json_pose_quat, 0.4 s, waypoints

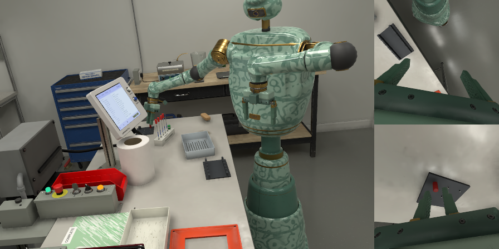R 175 -740 44, 34 -3 -94, 14 99 2, 25. L 321 134 273, 0 0 -100, 0 100 0, 110. Base. Camera 1387 789 769, -66 -66 -37, -67 73 -11
{"right": {"position": [0.175, -0.740, 0.044], "rotation": [0.171, 0.072, 0.983, -0.005], "gripper": 0.025}, "left": {"position": [0.321, 0.134, 0.273], "rotation": [0.001, 0.001, -1.000, 0.001], "gripper": 0.110}, "base": [0.000, 0.000, 0.000]}

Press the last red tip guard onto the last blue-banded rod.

{"right": {"position": [0.175, -0.741, 0.023], "rotation": [0.172, 0.073, 0.982, -0.005]}}
